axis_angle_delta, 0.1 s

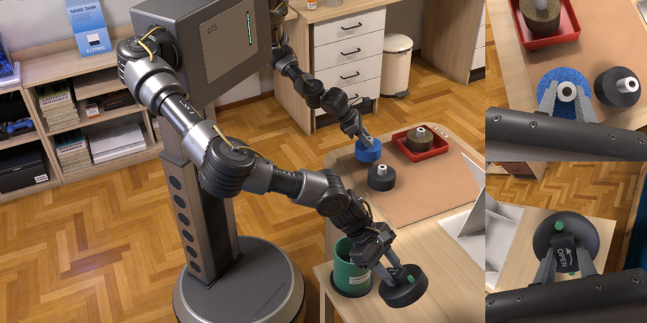R 729 -156 955, 61 10 -79, -2 -99 -14, 32. L 339 429 827, 51 31 -80, 52 -85 0, 28. Base. Camera 1030 -922 1951, -55 56 -62, 76 64 -10

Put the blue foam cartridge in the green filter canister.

right position: 0.0 0.0 0.1; rotation: 0.29 -0.95 -0.11 0.2; gripper: 2.0
left position: 0.3 -0.5 3.9; rotation: 0.04 -0.09 -1.00 0.7; gripper: 1.5
